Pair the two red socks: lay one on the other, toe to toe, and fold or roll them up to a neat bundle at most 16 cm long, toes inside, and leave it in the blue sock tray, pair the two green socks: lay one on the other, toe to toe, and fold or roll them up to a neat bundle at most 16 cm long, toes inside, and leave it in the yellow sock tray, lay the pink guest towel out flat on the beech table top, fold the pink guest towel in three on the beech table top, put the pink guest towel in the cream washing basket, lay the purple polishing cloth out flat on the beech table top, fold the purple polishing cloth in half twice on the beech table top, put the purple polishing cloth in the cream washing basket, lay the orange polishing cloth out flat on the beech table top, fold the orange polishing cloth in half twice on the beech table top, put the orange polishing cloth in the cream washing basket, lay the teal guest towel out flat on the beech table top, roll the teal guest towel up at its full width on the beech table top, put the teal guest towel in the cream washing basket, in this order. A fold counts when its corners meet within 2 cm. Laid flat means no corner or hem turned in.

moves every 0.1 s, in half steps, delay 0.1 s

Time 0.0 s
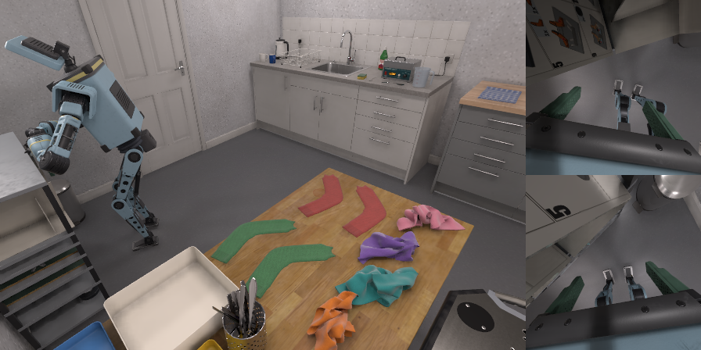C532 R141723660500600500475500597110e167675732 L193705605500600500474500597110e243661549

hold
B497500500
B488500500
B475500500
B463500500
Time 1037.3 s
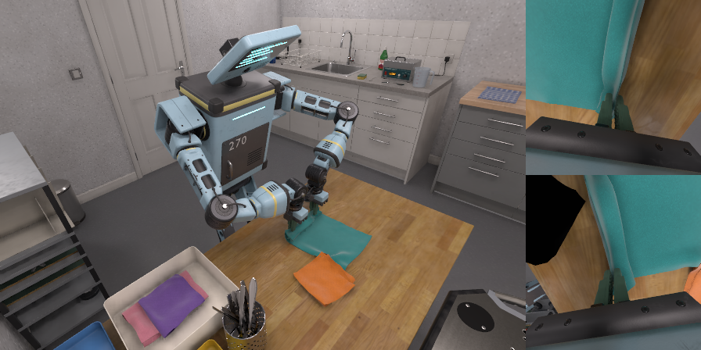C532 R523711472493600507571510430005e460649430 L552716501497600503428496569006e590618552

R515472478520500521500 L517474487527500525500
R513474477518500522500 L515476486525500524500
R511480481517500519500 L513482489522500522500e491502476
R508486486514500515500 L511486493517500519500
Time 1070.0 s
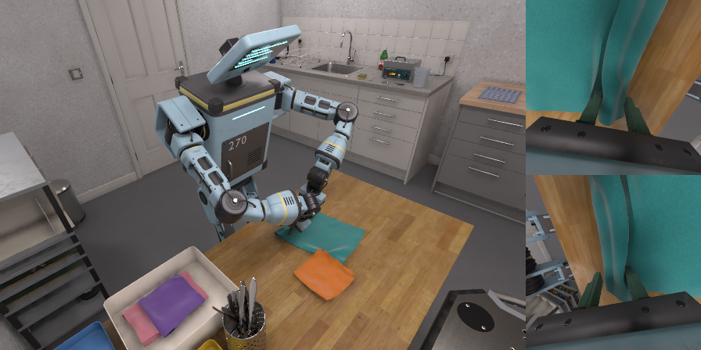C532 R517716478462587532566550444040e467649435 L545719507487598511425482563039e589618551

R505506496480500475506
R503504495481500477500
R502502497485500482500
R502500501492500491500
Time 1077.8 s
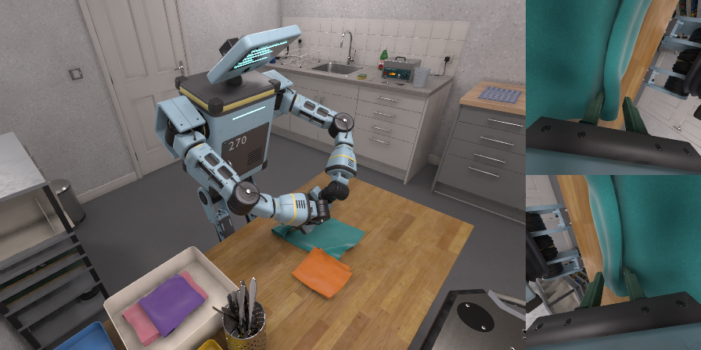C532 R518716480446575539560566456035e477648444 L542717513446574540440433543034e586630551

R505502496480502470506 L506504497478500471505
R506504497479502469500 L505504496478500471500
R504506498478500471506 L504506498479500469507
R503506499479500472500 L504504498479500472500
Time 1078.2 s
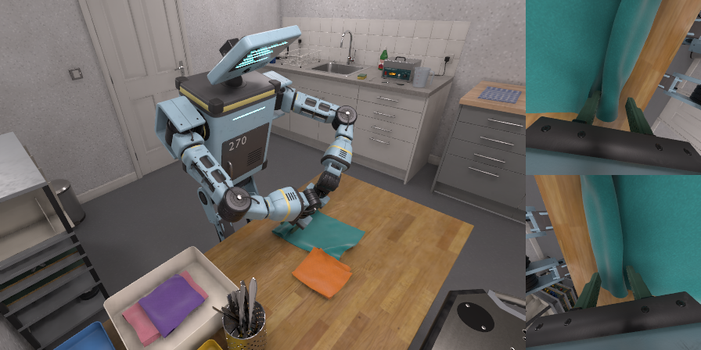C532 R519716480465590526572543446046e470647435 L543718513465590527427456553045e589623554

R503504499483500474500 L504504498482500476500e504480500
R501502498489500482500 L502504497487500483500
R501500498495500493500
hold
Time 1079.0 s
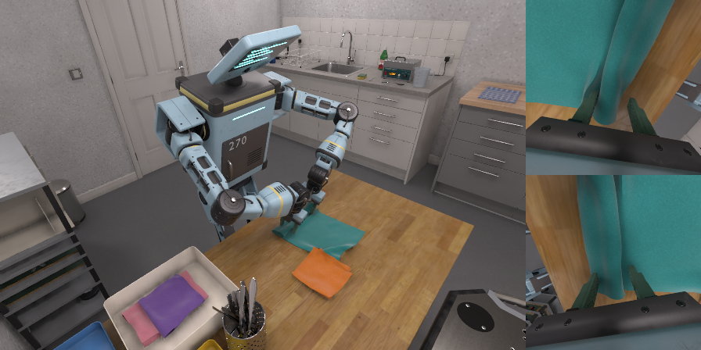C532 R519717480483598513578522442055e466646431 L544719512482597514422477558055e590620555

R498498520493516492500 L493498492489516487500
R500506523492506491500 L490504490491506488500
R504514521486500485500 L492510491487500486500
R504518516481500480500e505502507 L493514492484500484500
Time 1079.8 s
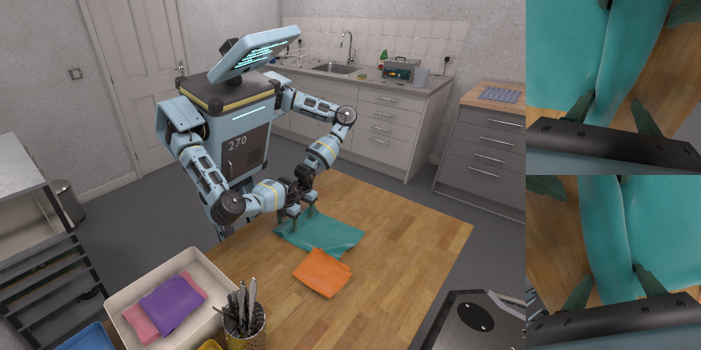C532 R519721486503600497574496433072e466648433 L542721509503600497426504567065e588623551

R495504501497500498500 L499502502498500496500
R495502504498500499490 L495502504498500496491
R494502503498500496500 L495502504
R494502503498500496490 L495502504498500496490
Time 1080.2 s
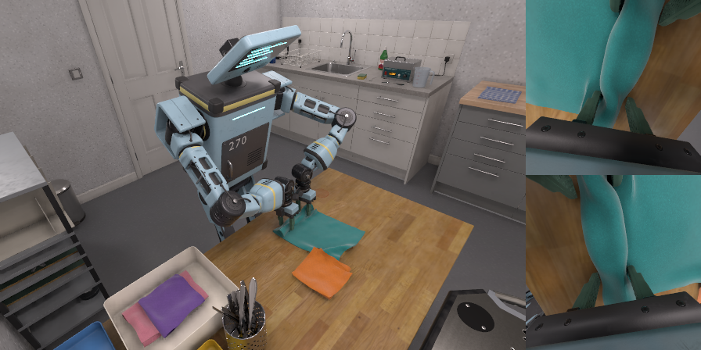C532 R518721486506600494573492433047e465649433 L541722509507600494426509567043e588625552

R493502505497500498500 L495500504498500496490
R495502504495500497490 L495500504497500498494
R497500505496500495490 L495500504495500497500
R497500505496500495497 L495500504496500495497
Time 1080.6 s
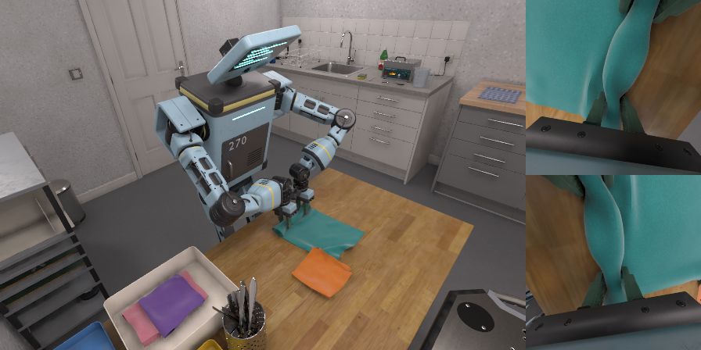C532 R517721487509599492573488433027e465650433 L540722510509599492426512566027e588626553

R495500504496500495500 L495500504496500495500
R495500504496500495500 L496500502498500496500
hold
hold
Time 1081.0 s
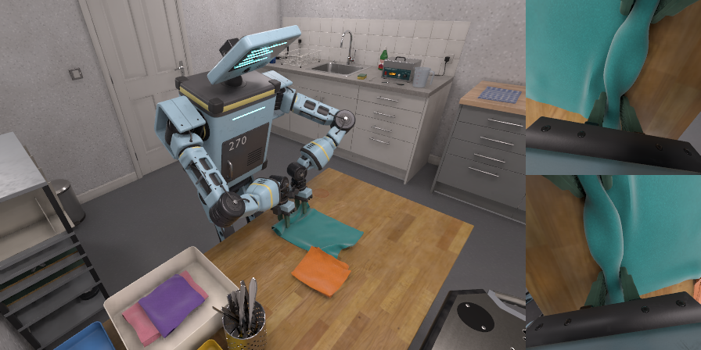C532 R517721488513599489573483433025e465650434 L539722511512599489427516566024e587628553

hold
R499500502500500500497 L499498502498500499497
R497500501498500499500 L497498501497500498500
R497498501498500496497 L497500501
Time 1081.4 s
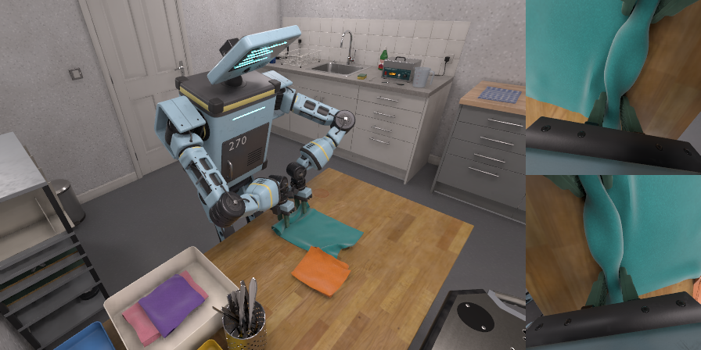C532 R516721488513598488572482433022e465650434 L539722511513599489427517566021e587628553

R499498502 L497500501499500497497
R499500502500500500497
L499500502500500500497
hold
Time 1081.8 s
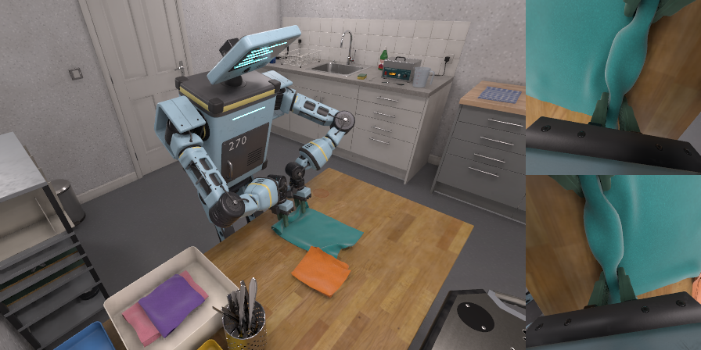C532 R516721489514598487572481434017e464651434 L539722511514598488427519566016e587628553

R500500500500500500497 L502500501500500500497
hold
R501500498500500500497 L500500500500500500497
hold
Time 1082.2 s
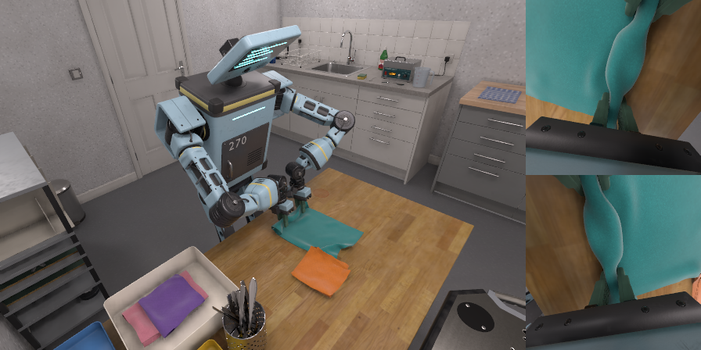C532 R516721489514598487572481434016e464651434 L539722511514598488427519566015e587628553

R500500500500500500497
hold
R500500500500500500497
R500500500
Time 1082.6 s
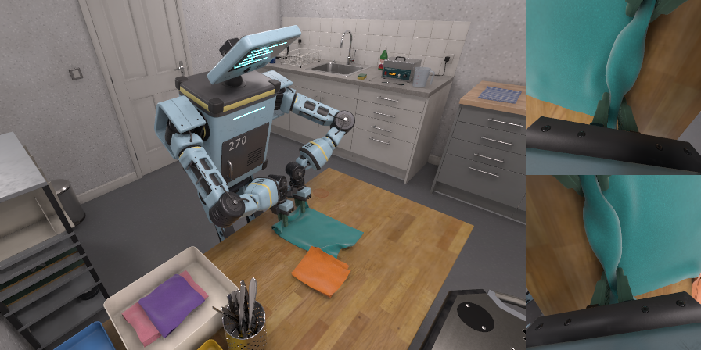C532 R516721488514598487572481434011e464651434 L539722511514598488427519566015e587628553

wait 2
R500500500500500500497
R501496498506500506507 L503496499506500506500
R502490497513500514507 L504490498513500514500
R504486493517500519500 L506486494517500519500
R506484494518500522500 L505484496519500520500
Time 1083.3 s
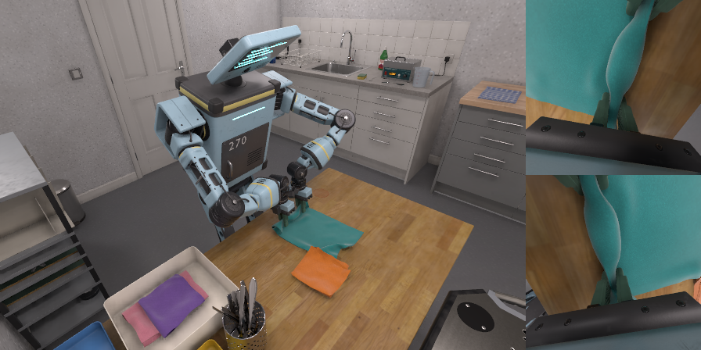C532 R516720488510599491573487433011e465650433 L539721511509599492426512566015e588626553

R506484494521500524500 L505482496522500522500
R506484494523500525500 L506484494523500525500
R506486494524500526500 L506486494522500526500
R506486494526500527500 L506488494523500527500
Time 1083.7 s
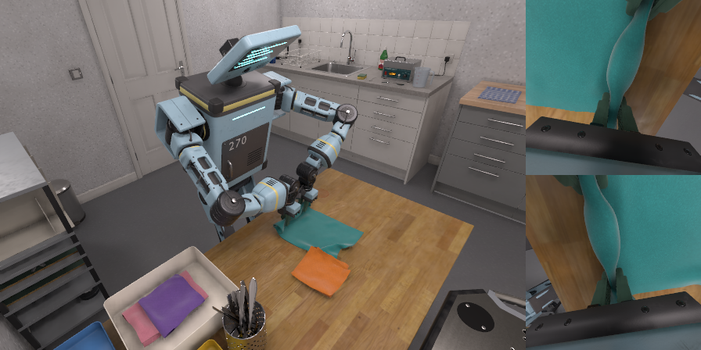C532 R517716487493600506573509433011e466647432 L540717510493599507426490567015e589620552

R505490496525500528500 L506492494526500527500
R505494496525500528500 L505496496526500527500
R506498494525500528500 L506498497525500528500e489516482
R507500492523500527500 L507498495525500528500
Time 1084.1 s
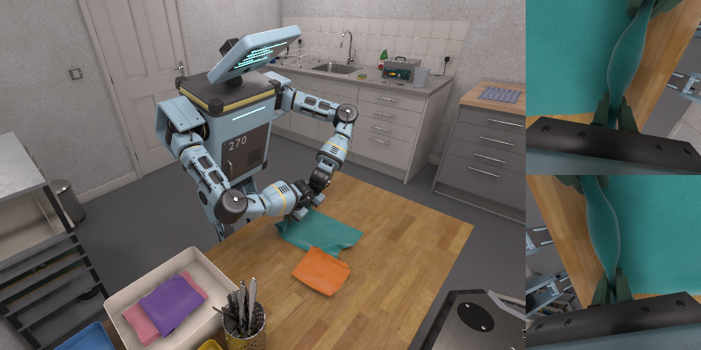C532 R519714485473593525569536437011e468647434 L541716509474593525431464562015e588621550

R507500492523500527500 L506500494525500528500
R506502494525500528500 L506504494525500528500
R506504494524500526500 L506506494524500526497
R506508494521500524500 L506508497523500525500
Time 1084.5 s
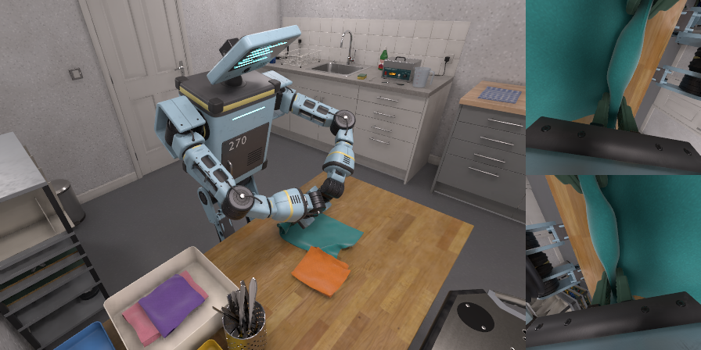C532 R520714484455580541559561446011e474648441 L543716508455579541441439553015e585627545

R506508494518500522500 L504508498520500521500
R506508494517500519500 L504506498517500519500
R505506496514500515500 L505504496514500515500
R502504497508500509500 L504506498512500511500
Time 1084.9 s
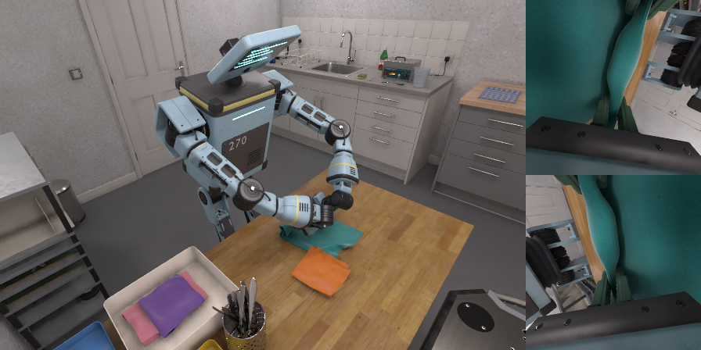C532 R522716483444564552548576457011e483648453 L544717507443564552453423542015e579635539

R501502498504500505500 L500504500506500506500
R499502497501500503500
R500500500 L500500500500500500500
hold
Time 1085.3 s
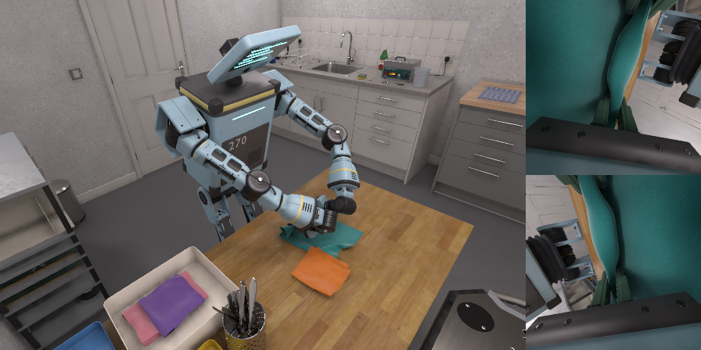C532 R522716482441559555544581460011e488647462 L544717507440557555457418538015e575638537

hold
R496500502498500496514 L498498503496500495500
R493498508492500491513 L494496506492500491509e522476515
R488494509486500485500e450510418 L492496509487500486500
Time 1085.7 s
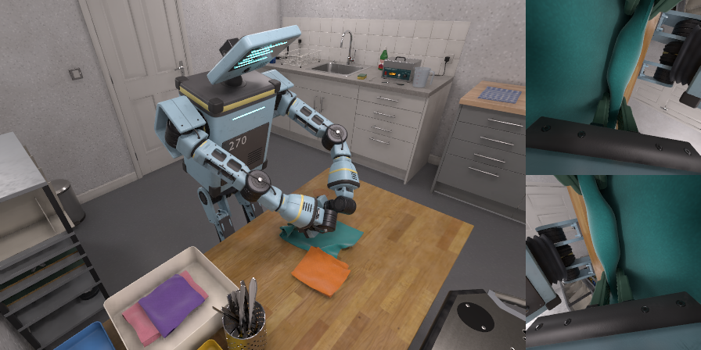C532 R522716482441560554544580460013e487647460 L544718507440558555457418538015e576638537

R488492509483500481508 L491496508483500481513
R492494507481500480500 L494496506481500477500
R498498503479500476510 L496498502479500476506
R503500499478500474500 L500500500477500475500
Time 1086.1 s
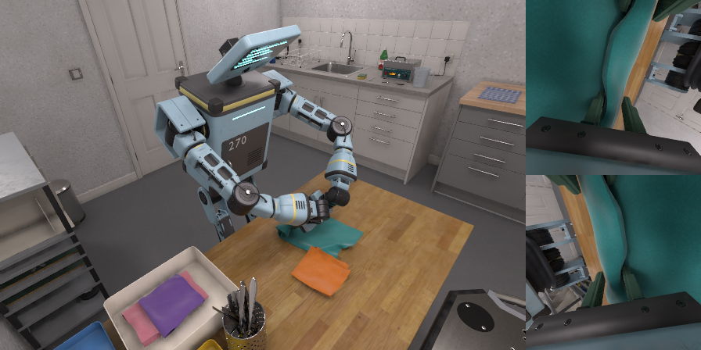C532 R520715484450574545555567450032e477648445 L542717509449572547446431548031e582630543

R503502495477500473504 L505500496476500474505e522462517
R507502492477502475500 L507502492476500474500
R509502492479502476500 L510504490477500475500
R512502491479500476500 L512504491477500475500
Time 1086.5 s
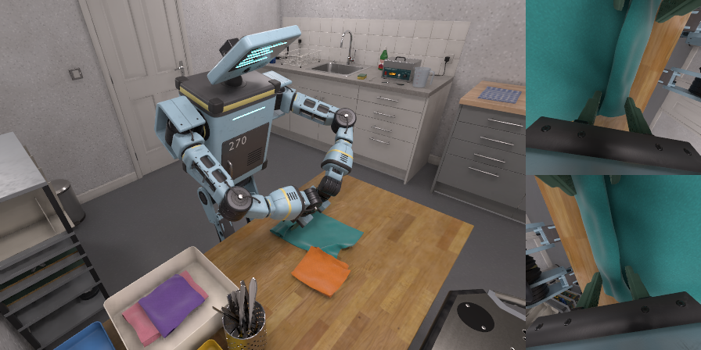C532 R521716484466589531565546440042e471647437 L543717508465587533435452558042e587623547

R510504490479500476504e492486482 L513502489479500476503
R513504489481500477500 L511502488480500479500
R511504488483500481500 L510502490482500483500
R508498491486500485500 L508498493486500485500
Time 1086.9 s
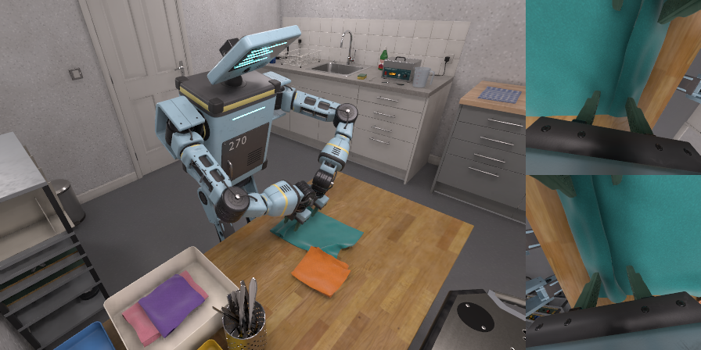C532 R523716482480596518571527435046e469645433 L545717506479596520429471564045e588619548

R506490494487500486504 L507490495487500486505
R504484498487500486500 L503484499488500484500
R499484502486500488500 L500482500489500487500
R499490502 L500486500493500492500
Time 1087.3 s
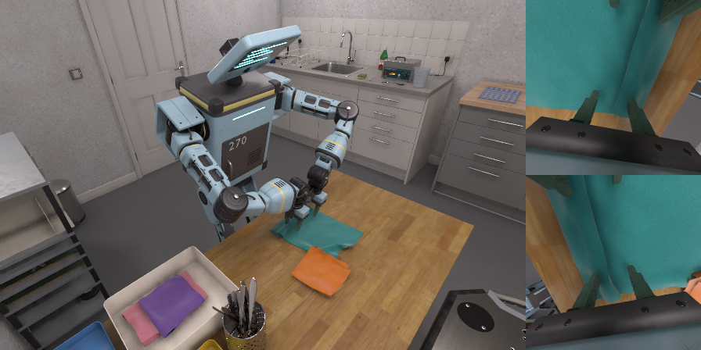C532 R524715480493600507573510433050e468643431 L547716504491599508426488566050e589616549

hold
R500500500500500500500
hold
hold
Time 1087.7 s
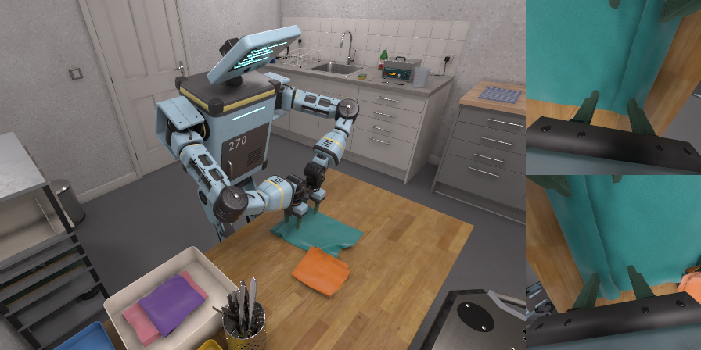C532 R524713481497600503574505432050e468643431 L547714504495600505426493567050e590615550

hold
hold
R486504513498498496517 L486506517497500498517
R470510524495498493528 L472510532492500493526
R464516526495498493500 L469514538
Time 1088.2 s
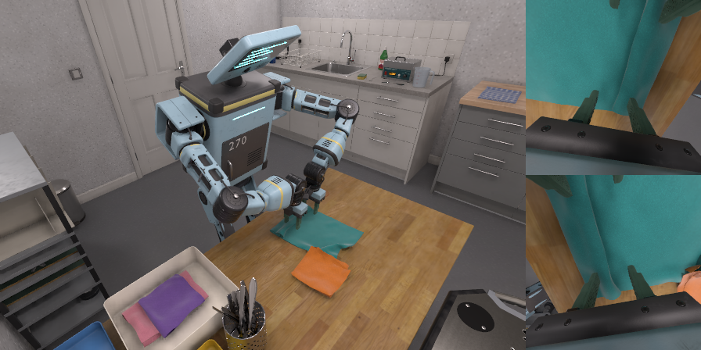C532 R523713481498600502574503433057e468643430 L546715505496600505426494567059e590615551

R470518520496500495500 L475516532496498495500
R478522510496500495500 L483524522496500495500e496530514
R485524503494500494500 L492526514494500494500
R493520500494500494500 L496520507494500494500
